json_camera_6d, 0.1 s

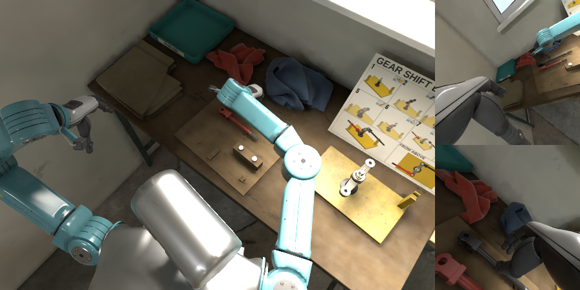R 116 -134 1118, 6 46 89, 70 -65 29, 25, tips 15 27 124, 23 67 125, 6 67 126. L -297 -42 792, 6 45 89, -24 87 -43, 96, tips 15 12 123, 21 -106 124, 4 -106 125. Base. Camera 1830, -5 -45 -89
{"right": {"position": [0.116, -0.134, 1.118], "rotation": [-0.710, -0.604, 0.362, 0.702, -0.651, 0.289], "gripper": 0.025, "thumb": [0.015, 0.027, 0.124], "index": [0.023, 0.067, 0.125], "middle": [0.006, 0.067, 0.126]}, "left": {"position": [-0.297, -0.042, 0.792], "rotation": [0.968, 0.192, -0.159, -0.243, 0.872, -0.426], "gripper": 0.096, "thumb": [0.015, 0.012, 0.123], "index": [0.021, -0.106, 0.124], "middle": [0.004, -0.106, 0.125]}, "base": [0.000, 0.000, 0.000]}

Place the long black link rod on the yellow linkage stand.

{"right": {"position": [0.116, -0.130, 1.123], "rotation": [-0.710, -0.604, 0.362, 0.702, -0.651, 0.290], "gripper": 0.026, "thumb": [0.015, 0.026, 0.124], "index": [0.023, 0.067, 0.125], "middle": [0.006, 0.067, 0.125]}, "left": {"position": [-0.297, -0.042, 0.792], "rotation": [0.968, 0.192, -0.159, -0.243, 0.872, -0.426], "gripper": 0.096, "thumb": [0.015, 0.012, 0.123], "index": [0.021, -0.106, 0.124], "middle": [0.004, -0.106, 0.125]}, "base": [0.000, 0.000, 0.000]}
